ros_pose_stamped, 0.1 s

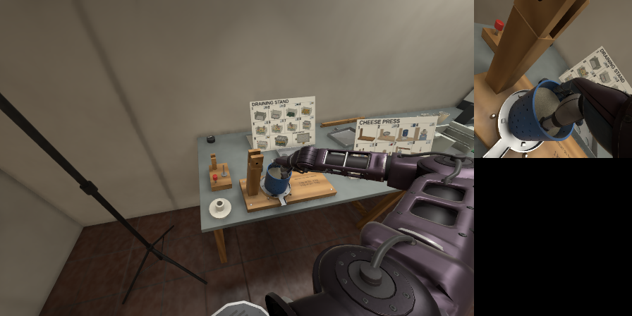R 425 -430 135, 2 -8 -100, 99 -10 3, 70, tips 19 8 107, 18 92 103, 2 89 107, -12 87 103, -15 27 58. Base. Head -30 42. Camera 123 -47 637, 64 -37 -67, -50 -87 0
pose: {position: {x: 0.4255, y: -0.4302, z: 0.1348}, orientation: {x: 0.743, y: 0.668, z: -0.019, w: 0.038}}
gripper: {position: 0.0701}
thumb: {thumb_x: 0.0185, thumb_y: 0.0079, thumb_z: 0.1074}
index: {index_x: 0.0180, index_y: 0.0925, index_z: 0.1029}
middle: {middle_x: 0.0017, middle_y: 0.0889, middle_z: 0.1071}
ring: {ring_x: -0.0117, ring_y: 0.0869, ring_z: 0.1029}
little: {little_x: -0.0152, little_y: 0.0271, little_z: 0.0576}
base: {forward: 0.0000, left: 0.0000, turn_left: 0.000}
head: {pan: -0.525, tilt: 0.732}

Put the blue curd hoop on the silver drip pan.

pose: {position: {x: 0.4266, y: -0.4283, z: 0.1323}, orientation: {x: 0.743, y: 0.668, z: -0.019, w: 0.039}}
gripper: {position: 0.0806}
thumb: {thumb_x: 0.0247, thumb_y: -0.0298, thumb_z: 0.0930}
index: {index_x: 0.0186, index_y: 0.1025, index_z: 0.0975}
middle: {middle_x: 0.0002, middle_y: 0.1031, middle_z: 0.1019}
ring: {ring_x: -0.0147, ring_y: 0.1000, ring_z: 0.0977}
little: {little_x: -0.0151, little_y: 0.0271, little_z: 0.0576}
base: {forward: 0.0001, left: 0.0001, turn_left: 0.000}
